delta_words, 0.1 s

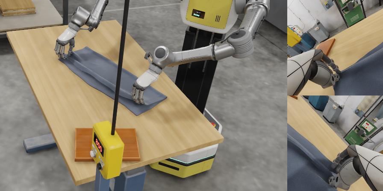R -279 1122 1808, -2 100 -2, -65 -3 -76, 22, tips 15 30 135, 25 68 135, 6 68 135, -11 69 132. L 115 1086 1441, -2 100 -3, 65 4 76, 0, tips 19 -50 132, 27 -63 137, 3 -59 136, -11 -52 132. Camera 1143, 8 59 80, 99 -13 0

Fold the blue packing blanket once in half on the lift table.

R left 3 down 2 near 1 tipaway 0 open 9t499492500i500503500m500503500r500503500 L right 0t505465478i493530485m502513492r500499500
